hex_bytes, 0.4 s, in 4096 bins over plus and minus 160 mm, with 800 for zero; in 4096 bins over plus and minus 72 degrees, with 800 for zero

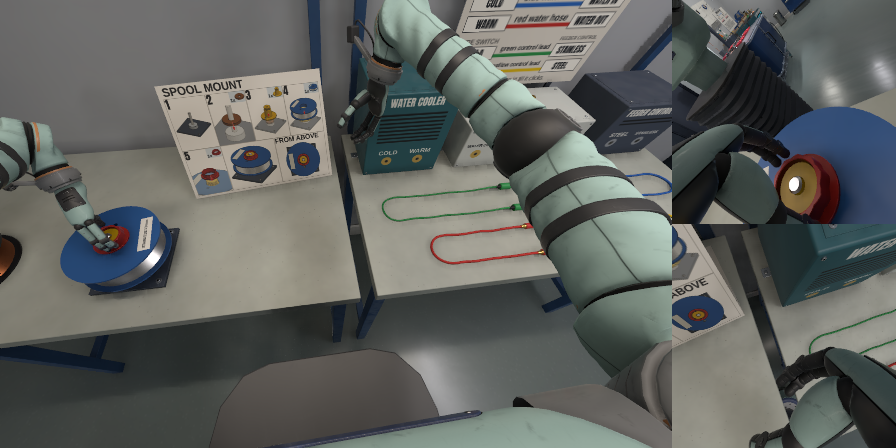R 34 345 479, -67 62 -41, 53 79 32, 50, tips 13 8 105, 20 71 105, 5 71 106. L -499 485 300, 0 100 0, -65 0 76, 65, tips 13 -1 105, 20 -78 106, 6 -78 106. Base. Camera 610, 1 83 56, 100 -1 0

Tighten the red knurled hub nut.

8017FC8038008008006308008008008008008008008008008097F28107FA7FB2EC30E800800800800800800800800800800800800
